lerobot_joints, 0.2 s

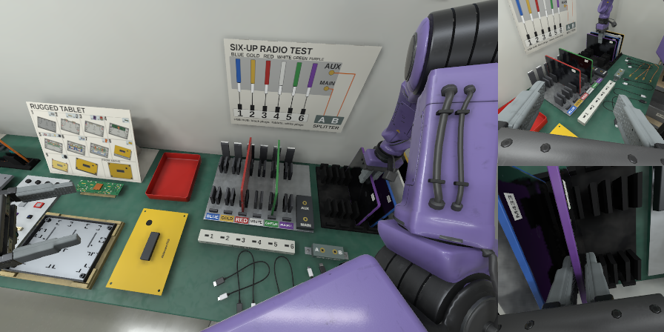R joints 138 17 -45 109 45 -40 -35, 339 -548 947, 0 0 -100, 48 88 0, 16. L joints 158 111 35 127 -18 -81 135, 384 221 1185, 13 -93 -33, -98 -7 -17, 94. Torso joints 817. Base. Head -21 52. Camera 120 -27 1526, 57 -22 -79, -36 -93 0
{"right_j1.pos": 137.7, "right_j2.pos": 17.2, "right_j3.pos": -45.1, "right_j4.pos": 109.1, "right_j5.pos": 45.1, "right_j6.pos": -40.1, "right_j7.pos": -35.4, "right_grip.pos": 17, "left_j1.pos": 158.1, "left_j2.pos": 111.3, "left_j3.pos": 34.8, "left_j4.pos": 127.0, "left_j5.pos": -18.0, "left_j6.pos": -81.5, "left_j7.pos": 135.4, "left_grip.pos": 100, "t1.pos": 817.4, "forward.pos": 0.0, "left.pos": 0.0, "turn_left.pos": 0.0, "pan.pos": -21.2, "tilt.pos": 52.3}

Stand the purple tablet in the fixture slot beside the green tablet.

{"right_j1.pos": 137.7, "right_j2.pos": 17.2, "right_j3.pos": -45.1, "right_j4.pos": 109.0, "right_j5.pos": 45.1, "right_j6.pos": -40.0, "right_j7.pos": -35.4, "right_grip.pos": 0, "left_j1.pos": 158.1, "left_j2.pos": 111.3, "left_j3.pos": 34.8, "left_j4.pos": 127.0, "left_j5.pos": -18.0, "left_j6.pos": -81.4, "left_j7.pos": 135.4, "left_grip.pos": 100, "t1.pos": 817.4, "forward.pos": 0.0, "left.pos": 0.0, "turn_left.pos": 0.0, "pan.pos": -21.2, "tilt.pos": 52.3}
